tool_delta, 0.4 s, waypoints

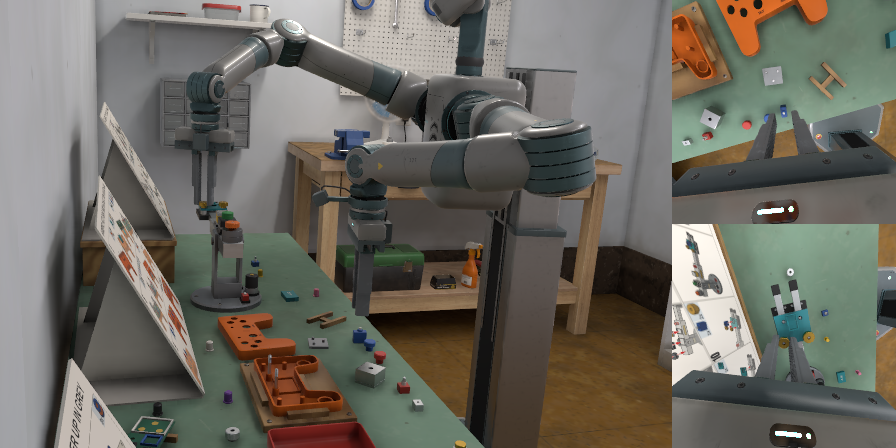R -292 335 1637, 0 100 0, 100 0 -9, 19. L 70 431 1226, 0 100 0, -13 0 99, 29. Base. Camera 503, 1 22 97, 100 -6 0

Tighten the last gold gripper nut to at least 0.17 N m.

R500502500500500464510 L499500500 B500500500
